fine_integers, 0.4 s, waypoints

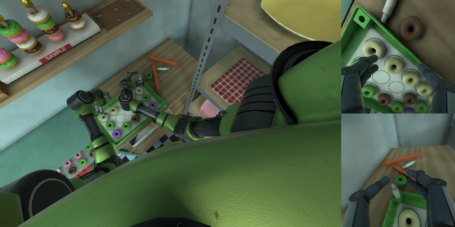R 626 -30 126, 60 -70 -38, -78 -62 -9, 36, tips 0 -27 145, 12 26 147, -12 26 147. L 535 230 64, 0 0 -100, 84 -55 0, 85, tips 0 52 145, 12 -50 147, -12 -51 147. Base. Camera 83 -19 848, 31 -12 -94, -37 -93 0
62619,-2970,12591,20491,-10661,14432,3561,0,-2664,14501,1152,2647,14698,-1152,2567,14654,53477,22975,6362,27622,14942,-52,8534,0,5191,14529,1151,-5048,14682,-1152,-5057,14673,0,0,0

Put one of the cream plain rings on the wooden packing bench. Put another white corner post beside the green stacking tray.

61494,41,10660,19752,-7299,16772,3585,0,-2663,14498,1151,2657,14692,-1152,2658,14643,51843,21688,6443,26820,16328,-69,8573,0,5149,14511,1151,-5027,14658,-1151,-5037,14649,6,-18,-4
